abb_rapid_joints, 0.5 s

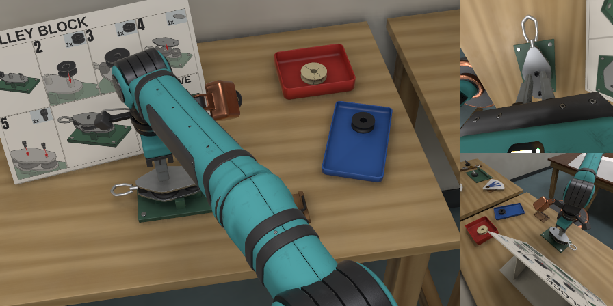R joints 44 13 88 0 80 106, 581 -505 927, 0 1 -100, 50 -87 -1, 16. Base. Camera 154 231 1877, 25 -63 -74, -95 -30 -6
MoveAbsJ [44.2,12.8,87.7,0.1,79.7,106.1], vmax, fine, tool0;
g_MoveTo 16.2;
Set_base [0.0,0.0,0.0];

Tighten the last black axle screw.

MoveAbsJ [45.6,12.1,88.3,0.2,79.5,34.4], vmax, fine, tool0;
Set_base [-0.1,0.0,0.0];
